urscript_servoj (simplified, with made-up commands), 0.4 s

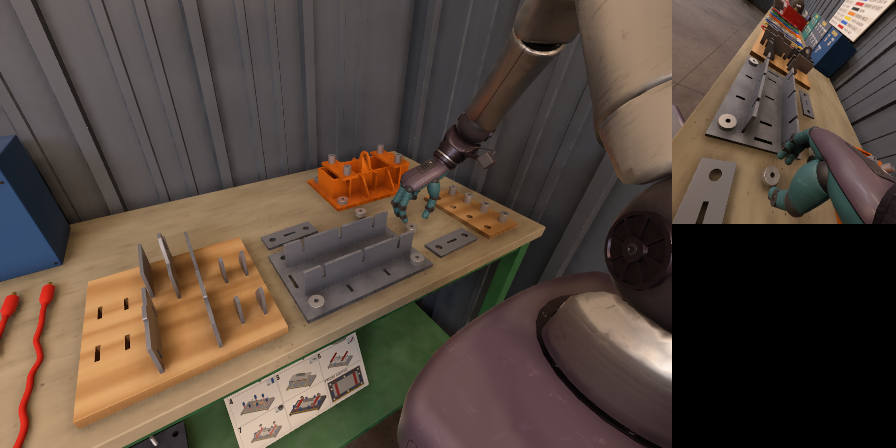R joints 39 58 3 80 -142 -61 48, 510 -209 34, 0 0 -100, 33 94 0, 39, tips 15 19 124, 23 74 125, 6 74 126, -10 40 66, -21 39 60. Torso joints 771. Base. Camera 60 273 434, 71 -42 -56, -50 -87 1
servoj([0.6758, 1.0170, 0.0457, 1.3929, -2.4735, -1.0622, 0.8327])
rq_move(150)
set_thumb([0.015, 0.019, 0.124])
set_index([0.023, 0.074, 0.125])
set_middle([0.006, 0.074, 0.126])
set_ring([-0.010, 0.040, 0.066])
set_little([-0.021, 0.039, 0.060])
set_torso([0.771])
set_base([0.000, 0.000, 0.0000])

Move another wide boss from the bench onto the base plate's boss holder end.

servoj([0.6698, 1.0806, 0.0432, 1.3654, -2.4589, -1.0333, 0.8082])
rq_move(180)
set_thumb([0.015, 0.024, 0.124])
set_index([0.023, 0.069, 0.125])
set_middle([0.006, 0.068, 0.126])
